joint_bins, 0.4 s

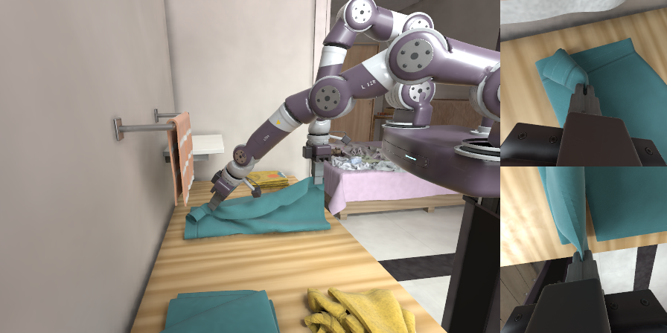R joints -6 7 53 107 -1 13 -8, 324 -160 932, -1 0 -100, 26 -97 0, 4. L joints -25 68 35 28 -1 12 12, 658 -84 870, 55 -25 -80, -27 -96 11, 4. Torso joints 782. Base. Camera 442 695 1212, 11 -96 -26, -99 -11 -3

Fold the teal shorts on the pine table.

126 127 128 129 126 128 132 5 129 126 130 130 130 126 125 7 128 155 70 128
